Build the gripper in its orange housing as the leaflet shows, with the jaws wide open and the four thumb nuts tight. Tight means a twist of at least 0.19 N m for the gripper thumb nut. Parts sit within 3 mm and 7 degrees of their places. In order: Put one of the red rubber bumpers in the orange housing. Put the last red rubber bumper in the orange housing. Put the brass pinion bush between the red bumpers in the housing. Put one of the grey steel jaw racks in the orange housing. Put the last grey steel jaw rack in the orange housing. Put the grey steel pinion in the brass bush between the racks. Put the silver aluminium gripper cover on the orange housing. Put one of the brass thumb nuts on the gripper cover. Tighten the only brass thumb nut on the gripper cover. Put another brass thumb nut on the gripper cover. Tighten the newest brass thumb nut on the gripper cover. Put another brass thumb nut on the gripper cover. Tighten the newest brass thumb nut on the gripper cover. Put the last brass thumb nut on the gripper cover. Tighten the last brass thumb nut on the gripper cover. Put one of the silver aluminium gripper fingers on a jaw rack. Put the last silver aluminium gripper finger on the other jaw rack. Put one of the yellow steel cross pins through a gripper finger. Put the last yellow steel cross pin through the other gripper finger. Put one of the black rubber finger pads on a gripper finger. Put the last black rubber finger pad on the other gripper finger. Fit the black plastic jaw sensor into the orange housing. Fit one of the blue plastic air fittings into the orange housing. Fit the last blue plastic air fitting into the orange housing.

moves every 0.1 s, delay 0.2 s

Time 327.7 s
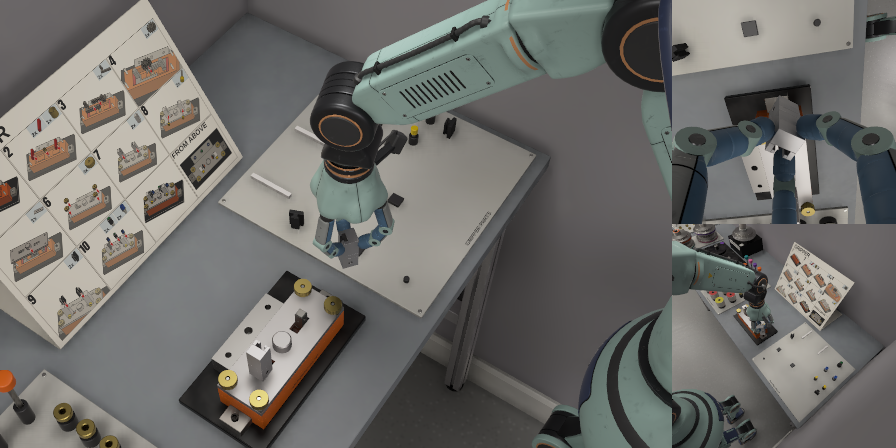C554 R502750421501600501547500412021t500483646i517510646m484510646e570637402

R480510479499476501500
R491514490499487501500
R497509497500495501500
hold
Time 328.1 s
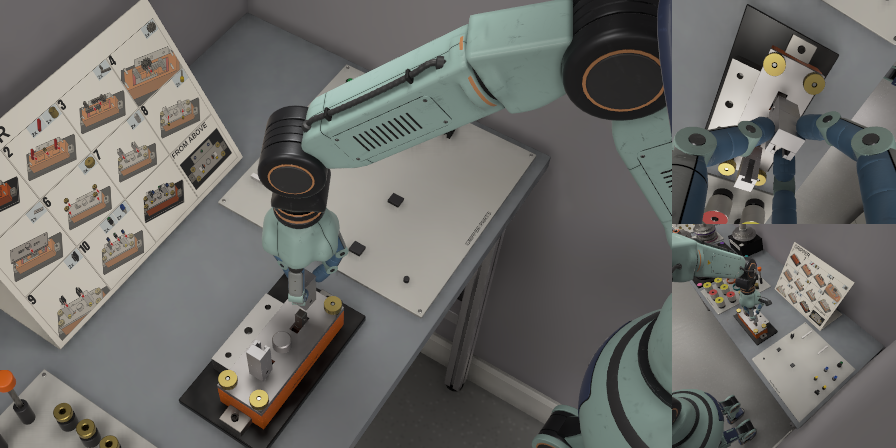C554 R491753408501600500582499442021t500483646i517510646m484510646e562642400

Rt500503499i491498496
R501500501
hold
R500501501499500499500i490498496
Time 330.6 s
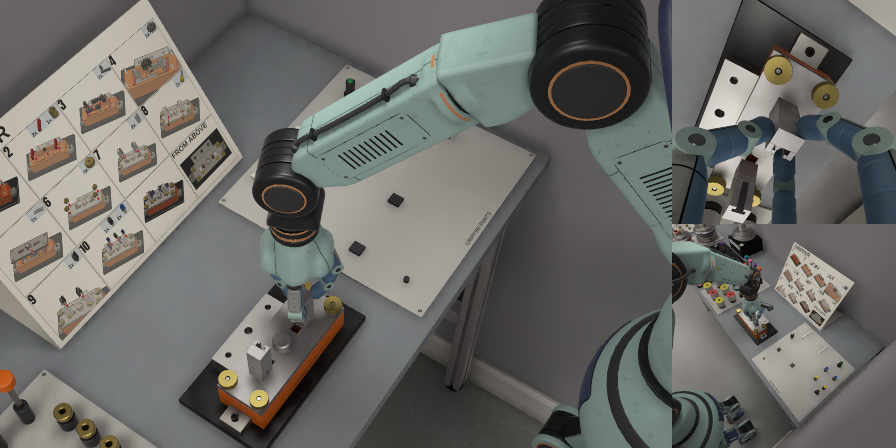C554 R491761409503600498582497443021t500483646i517510646m484510646e557645401

Rt500496500i503502500m497502500
Rt500493501i506504500m495503500
Rt500493501m495503500
Ri502501500m497502500
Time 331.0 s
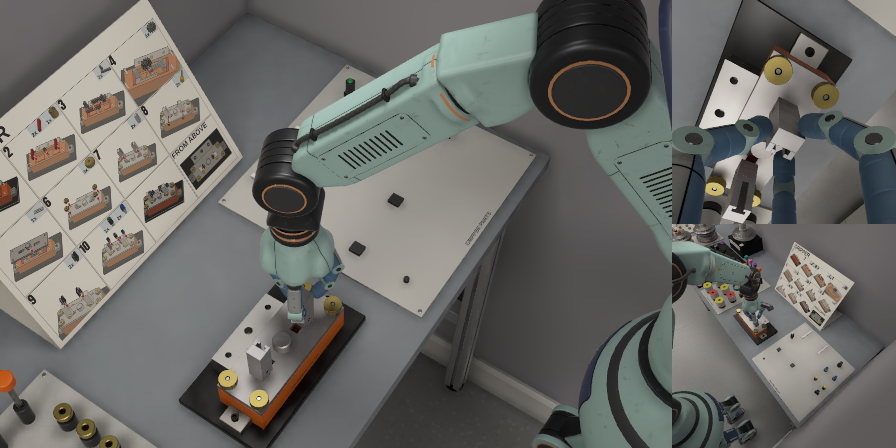C554 R491761409503600498582497443027t500480646i520511646m481511647e557645401

Rt500498500
hold
hold
R500492501500501500500t500491500i508505500m492504500
R501484503501504500500
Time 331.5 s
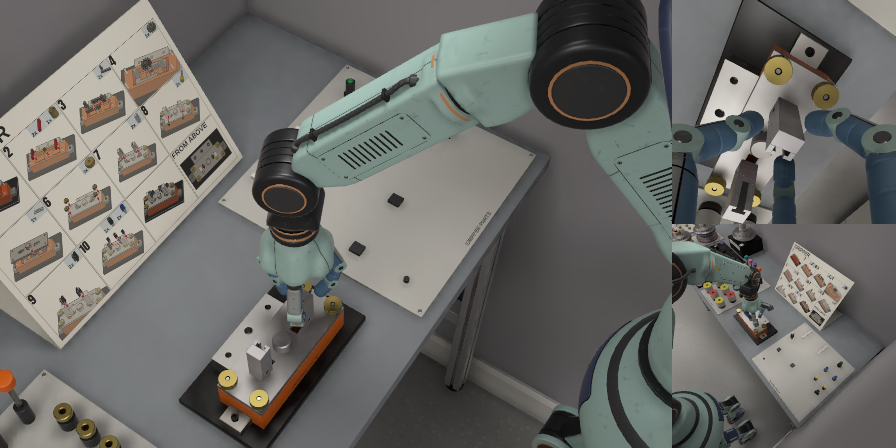C554 R491761409503600498582497443037t500474647i523513646m477513647e557645401

R506480512503512500500i507504500
R512481523506522500500t500497500
R517487534508529501500
R520493541509533502500
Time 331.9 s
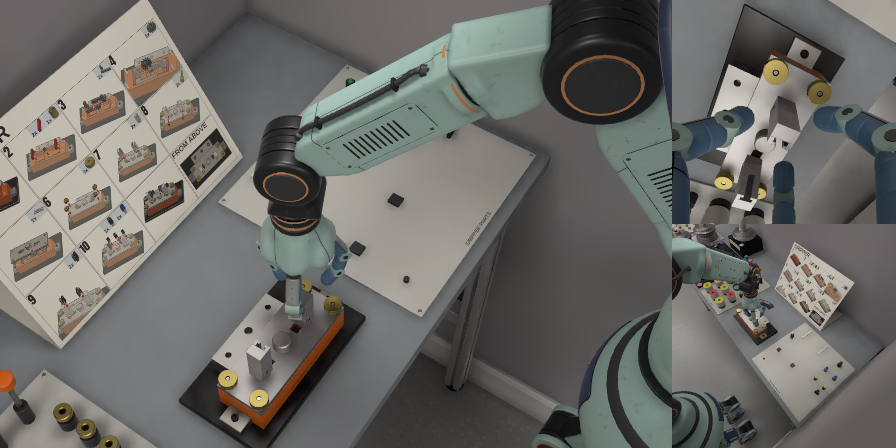C554 R493755413503600501574499433054t500465647i530518646m470517647e563641402

R521499543510534502500
R521501543511535503500
R520502540511534505500
R519501538511534506500
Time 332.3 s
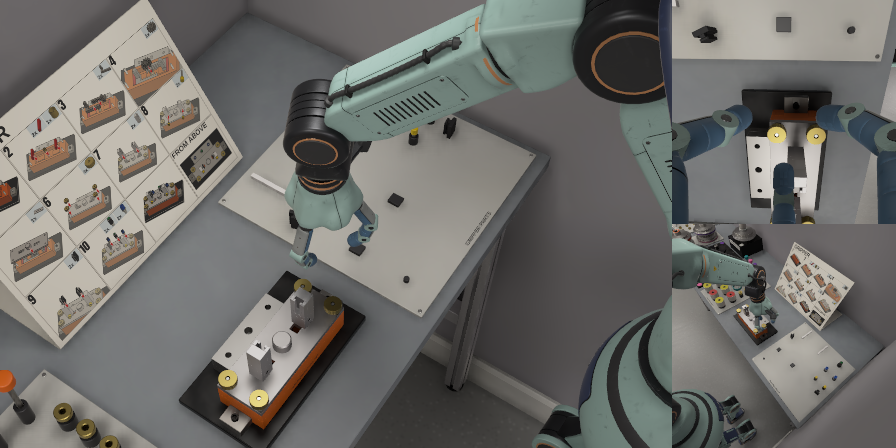C554 R502752431503599513533512406055t500464647i531518646m469517647e568639405

R518501537510534508500
R517502536510534509500
R518502535511533509500
R517501534511533510500
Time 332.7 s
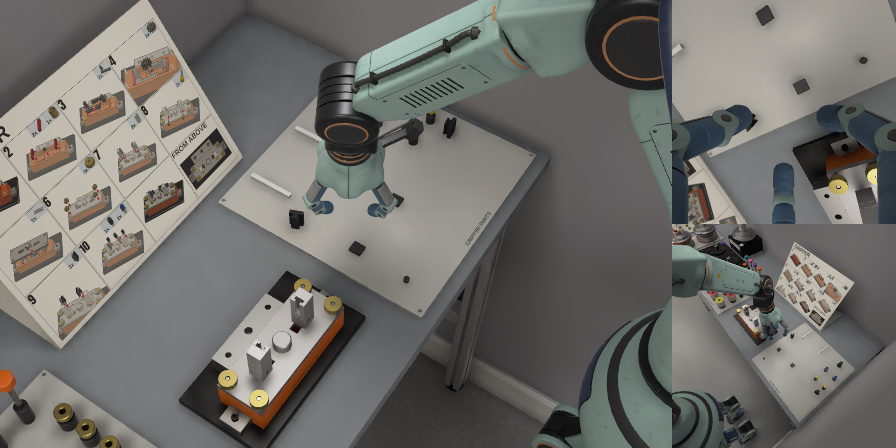C554 R510753448503596527480527406055t500464647i531518646m469517647e571637407

R517501534511532512500
R517502535511532513500
R517502535511532515500
R517502535511531516500
